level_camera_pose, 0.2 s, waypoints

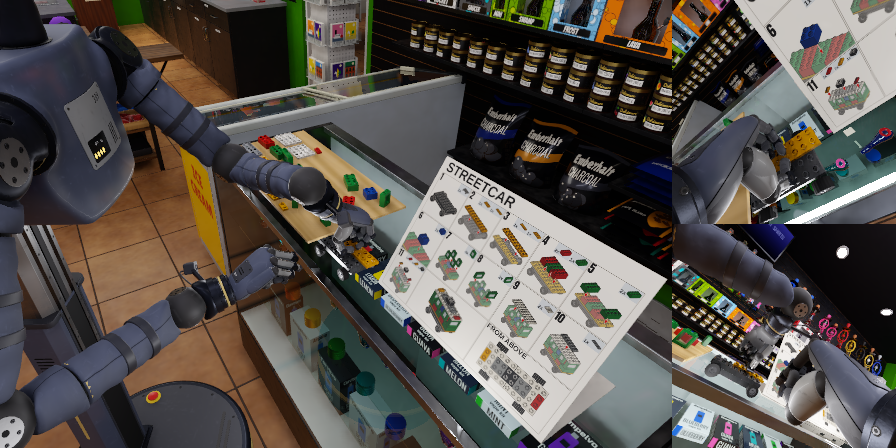R -79 600 695, 77 50 39, 45 -87 22, 0, tips 21 44 80, 17 48 125, 6 43 74, -10 40 66, -22 39 60. L 43 640 800, 1 100 0, -85 1 -53, 0, tips 18 -34 105, 19 -53 104, 7 -44 71, -10 -40 63, -21 -39 57. Base. Camera 674, 0 58 82, 100 0 0
R480650424577550539545413522000t500500500i500500500m500500500r500500500l500500500 L511660450501600500415501447000t500500500i500500500m500500500r500500500l500500500 B500500500

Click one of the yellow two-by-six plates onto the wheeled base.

Rt500501500i500499499 L511658450500600500415500447000t500497499i500500502l500500499
